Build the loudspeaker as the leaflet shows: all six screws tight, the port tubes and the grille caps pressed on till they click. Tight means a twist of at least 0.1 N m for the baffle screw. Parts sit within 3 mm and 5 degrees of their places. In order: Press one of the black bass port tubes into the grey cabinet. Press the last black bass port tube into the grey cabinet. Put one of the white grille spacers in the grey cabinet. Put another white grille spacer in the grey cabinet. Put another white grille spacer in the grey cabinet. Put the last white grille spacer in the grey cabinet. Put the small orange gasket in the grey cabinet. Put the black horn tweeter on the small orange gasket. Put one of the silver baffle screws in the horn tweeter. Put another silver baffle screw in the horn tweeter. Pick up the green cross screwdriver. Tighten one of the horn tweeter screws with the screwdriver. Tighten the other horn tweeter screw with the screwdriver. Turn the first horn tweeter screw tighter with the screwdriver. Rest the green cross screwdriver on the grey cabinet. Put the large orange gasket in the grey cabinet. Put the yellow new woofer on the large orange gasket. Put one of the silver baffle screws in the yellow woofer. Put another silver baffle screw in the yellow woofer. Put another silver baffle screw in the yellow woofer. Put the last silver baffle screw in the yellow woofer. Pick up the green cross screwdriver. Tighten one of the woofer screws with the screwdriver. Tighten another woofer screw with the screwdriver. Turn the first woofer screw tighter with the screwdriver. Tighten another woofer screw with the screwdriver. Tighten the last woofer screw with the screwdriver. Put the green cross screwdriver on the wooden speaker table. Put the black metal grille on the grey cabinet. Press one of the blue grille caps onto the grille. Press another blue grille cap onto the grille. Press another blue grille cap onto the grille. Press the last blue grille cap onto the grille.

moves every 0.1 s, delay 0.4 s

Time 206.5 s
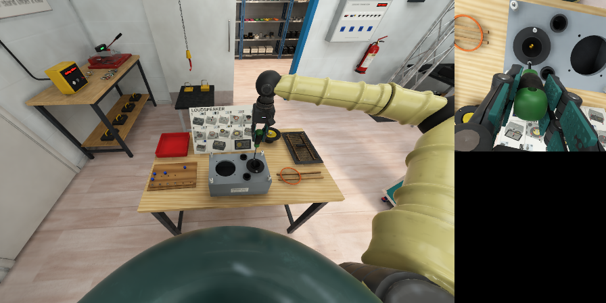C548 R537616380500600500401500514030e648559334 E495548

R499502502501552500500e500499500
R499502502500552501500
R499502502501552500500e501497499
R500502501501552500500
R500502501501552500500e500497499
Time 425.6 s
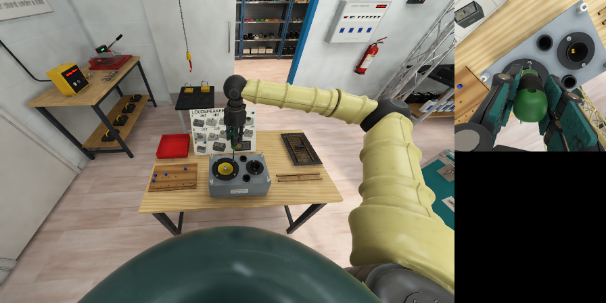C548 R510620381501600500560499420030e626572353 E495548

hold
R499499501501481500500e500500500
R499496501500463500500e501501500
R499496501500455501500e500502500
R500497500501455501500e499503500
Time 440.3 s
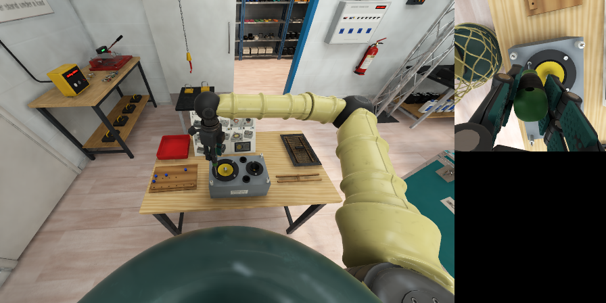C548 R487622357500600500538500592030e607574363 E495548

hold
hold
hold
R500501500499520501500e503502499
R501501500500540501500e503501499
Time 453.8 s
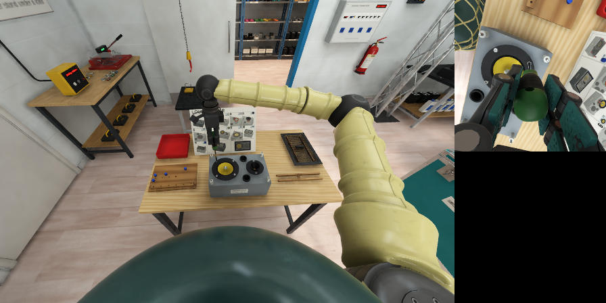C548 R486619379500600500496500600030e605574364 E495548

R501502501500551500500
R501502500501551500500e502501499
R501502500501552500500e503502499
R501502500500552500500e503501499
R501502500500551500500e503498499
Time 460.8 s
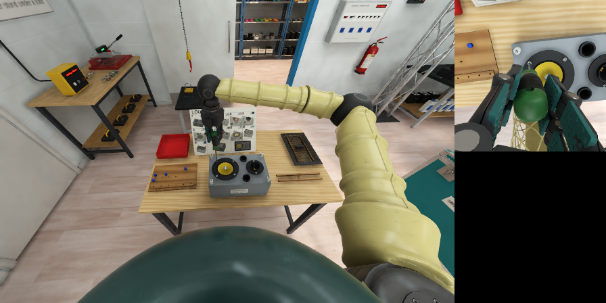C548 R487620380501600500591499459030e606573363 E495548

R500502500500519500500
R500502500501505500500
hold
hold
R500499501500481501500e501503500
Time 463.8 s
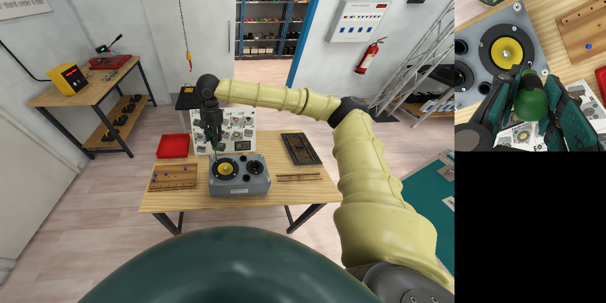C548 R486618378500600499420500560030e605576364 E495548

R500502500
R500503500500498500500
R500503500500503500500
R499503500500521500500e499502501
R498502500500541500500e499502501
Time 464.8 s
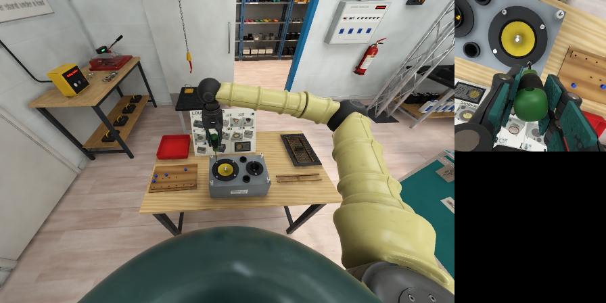C548 R487619378500600500400500498030e606577364 E495548

R498502502500551500500
R499502502500551500500e499499500
R499502501501551500500e500502500
R499502501501552500500e500501500
R500502502500552500500
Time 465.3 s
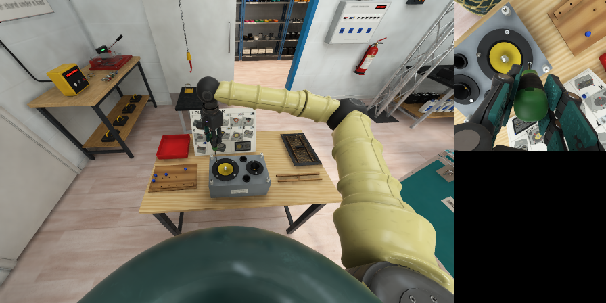C548 R486620379500600500434500575030e605577364 E495548

R500502502500551500500e501500500
R501502501500551500500e501502500
R501502500500551500500e502502499
R501502501500551500500e503500499
R501502500500551500500e502500500
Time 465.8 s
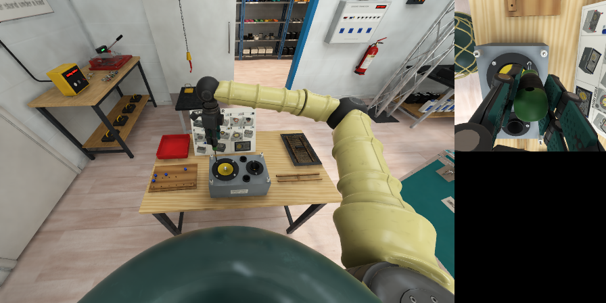C548 R486620380500600500532500595030e605576364 E495548

R501502500500551500500e502499500
R501502500500551500500e502501499
R501502500500552500500e503501499
R501502499500552501500e503500499
R501502499501551501500e503500499
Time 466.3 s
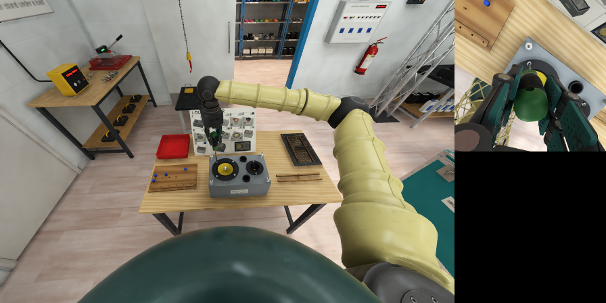C548 R487620380500600500596500529030e605575364 E495548

R501502499501551500500
R500502499500551500500e502500499
R500502499501551500500e502503500
R500502499501536500500
R501502500501516501500
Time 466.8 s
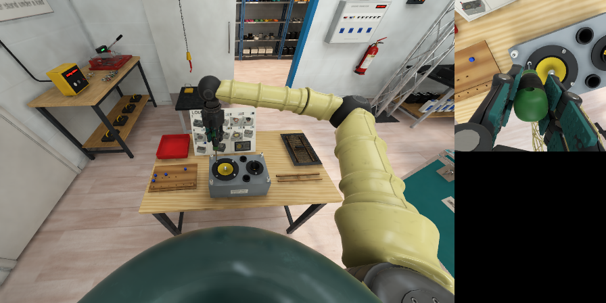C548 R488620380500600500579500439030e606575363 E495548

hold
hold
R499499502500481500500
R499496502500462500500e498500501
R499496501500452500500e498503501
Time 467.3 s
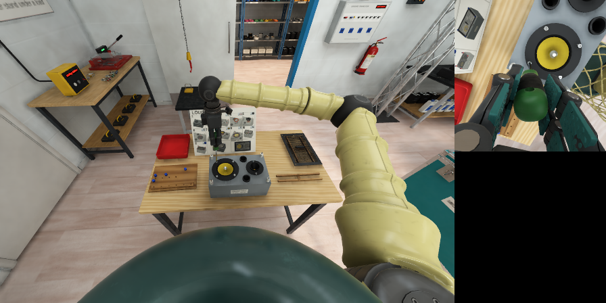C548 R488620380500600499521499402030e607574363 E495548

R498498501501449500500e498503501
R498500501500448500500e499503501
R498499501500448500500e498502501
R498499500500448500500e498501501
R497499499500447500500e498501501
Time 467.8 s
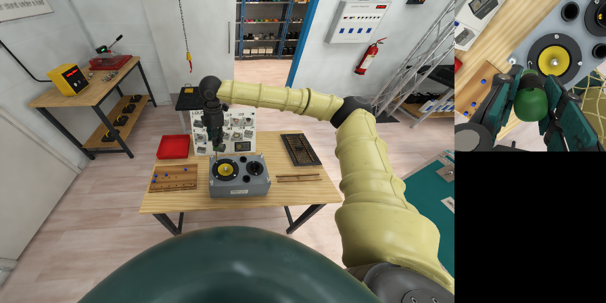C548 R488620380500600500561500421030e607575363 E495548

R497499499499447500500e497501501
R498500499499448500500e498502501
R498500499500448500500e499502502
R498501498500447500500e498504501
R498498499500447501500e499499500
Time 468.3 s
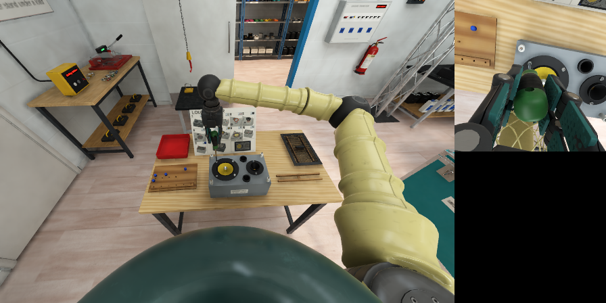C548 R487619380500600500600500506030e605575363 E495548

R498500498499448500500e499501500
R499499498500448500500e499501500
R499501497500448500500e500502500
R500501498500447500500e501503500
R501499499500447500500e501502500
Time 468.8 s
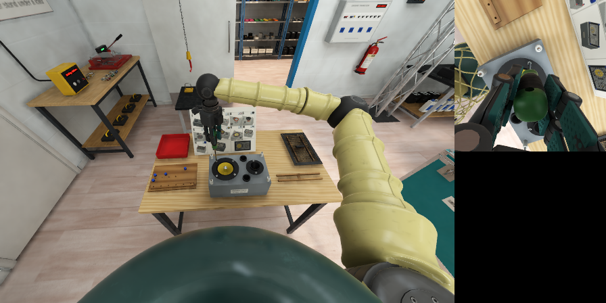C548 R486619380500600500551500586030e605576364 E495548

R501498499500448500500e500501500
R501499498499448500500e501501499
R501499498499448500500e502501499
R501501498500447500500e502501499
R501502499500447500500e502503499
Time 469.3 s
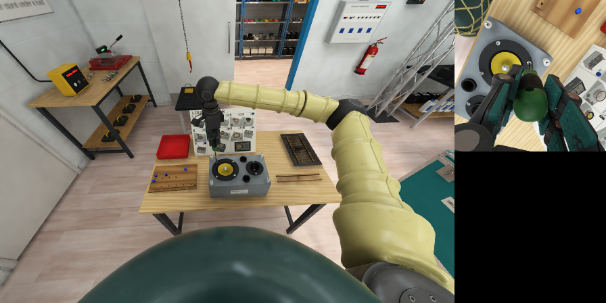C548 R486620379500600500466500594030e604578364 E495548

R502500500499448500500e502502500
R501499500499452501500e502500500
R501501499500469500500
R500499500
R500501500500498500500
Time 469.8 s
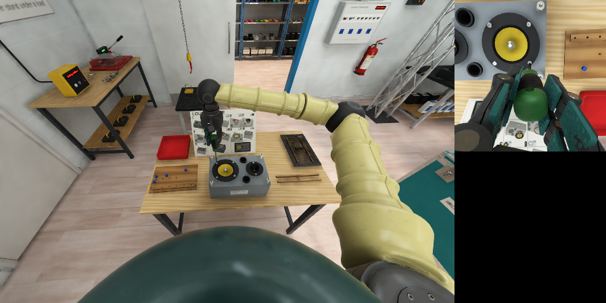C548 R487622378500600500401500515030e605581363 E495548

R499504499500503500500
R499503500500521500500e500504500
R498502500500541500500e500504500
R498502500500550500500e499502500
R498502500501552500500e499500500
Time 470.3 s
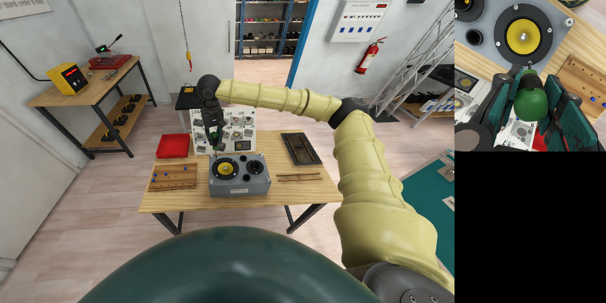C548 R487618378500600500405500469030e606577363 E495548

R498502501501551500500e499500501
R498502501500551500500e498501501
R498502502500552500500e498501501
R498502501500552500500e499499500
R499502501501551500500e500500500
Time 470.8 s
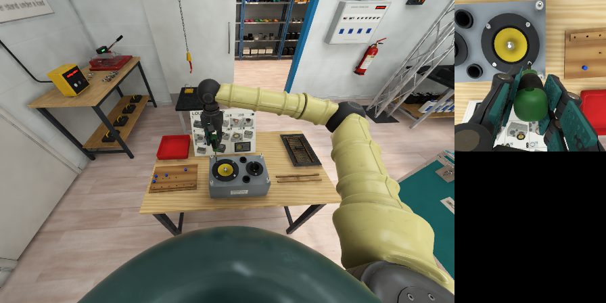C548 R487622378500600500404500527030e605580363 E495548

R499502501501551500500e501499499
R500502502500551500500e500501500
R500502502500551500500e501499499
R500502501500552500500e501501500
R500502501500552500500e500499499
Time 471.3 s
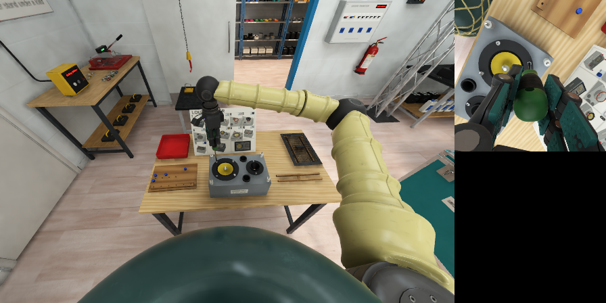C548 R486619379500600500475500597030e604577364 E495548

R501502501500551500500e501502500
R501502501500551500500e502500499
R501502500500551500500e502502499
R501502500500551500500e502499499
R501502500500551500500e502500499
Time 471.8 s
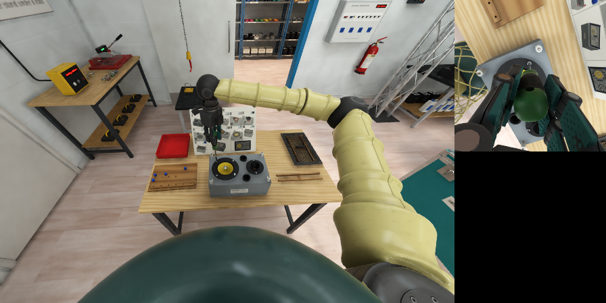C548 R486619380500600500565500576030e604576364 E495548

R501502500500551500500e502501499
R501502500500551500500e503501499
R501502499500551501500e503500499
R501502498501551500500e503500499
R500502498501552500500e502501499
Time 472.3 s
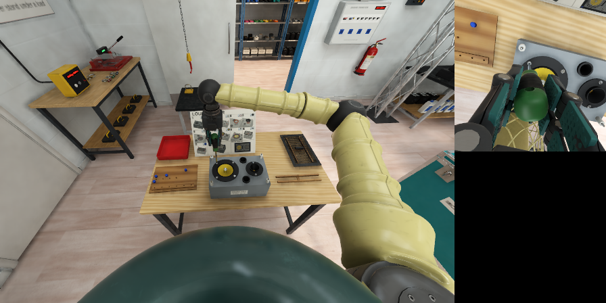C548 R487623381500600500600500492030e605579364 E495548

R500502499500551500500
R500502500500536500500e503500499
R501502500500516501500
R500502500
hold
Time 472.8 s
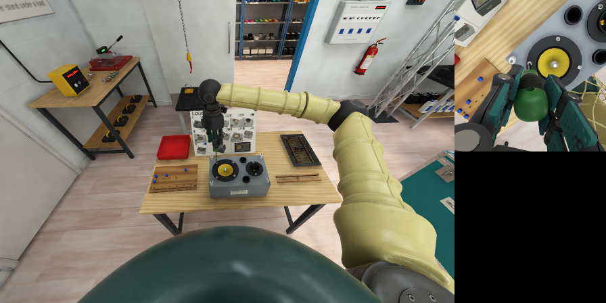C548 R488622380500600500559500419030e606579363 E495548

R499502500501499500500
R500499501500486500500
R499496502500468500500e499498500
R499495502500456500500e499500501
R498497501500450500500e499499501
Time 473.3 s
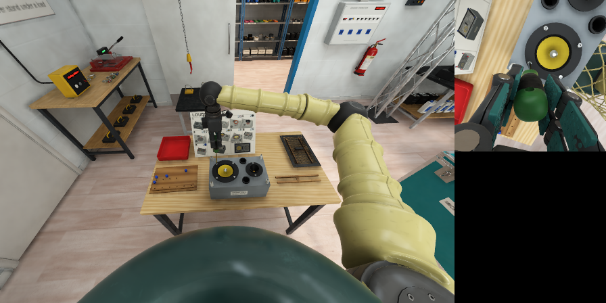C548 R488624379500600500520500402030e606580363 E495548

R499500500500448500500e499501500
R499497502500448500500e499498500
R497499500500448500500e498499501
R497502499500447500500e498502501
R498499500499447500500e499501501
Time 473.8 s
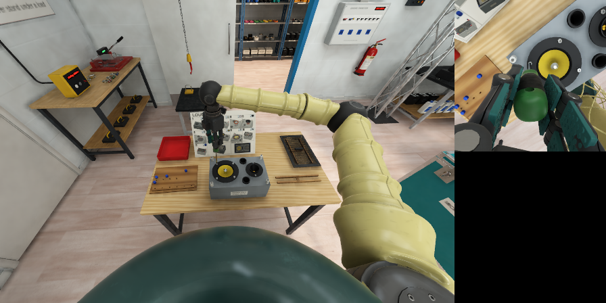C548 R488623380500600500571500430030e606579363 E495548

R497498500499448501500e499499500
R498501498500448500500e498501501
R498498499500448500500e499498501
R498501498499447500500e499502500
R498497499500447500500e499499500
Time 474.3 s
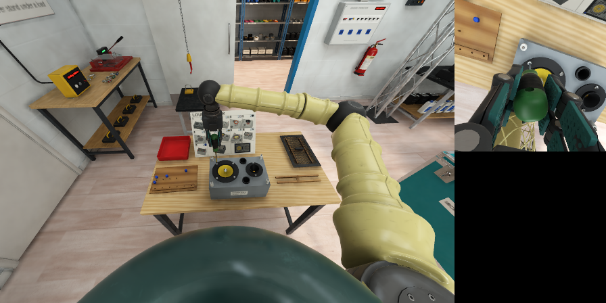C548 R487623380500600500598500519030e605579363 E495548

R499500498500448500500e500499500
R499502497500448500500e501501500
R500500498500447500500e501502500
R500497499499447501500
R500500497499448500500e501500499
